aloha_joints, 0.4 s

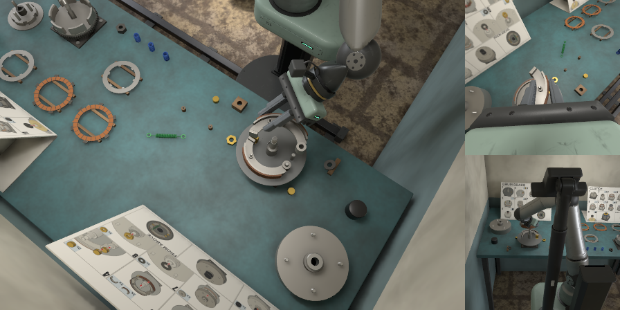R joints -33 17 9 116 -63 56 -59, 502 190 171, 59 -42 -69, -61 -79 -3, 25. Torso joints 485. Camera 811 318 863, -27 -19 -94, -58 81 0
[-0.578, 0.292, 0.150, 2.018, -1.092, 0.976, -1.035, 0.23, 0.485]

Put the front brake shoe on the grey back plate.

[-0.674, 0.386, 0.168, 1.994, -0.993, 1.186, -0.825, 0.00, 0.485]
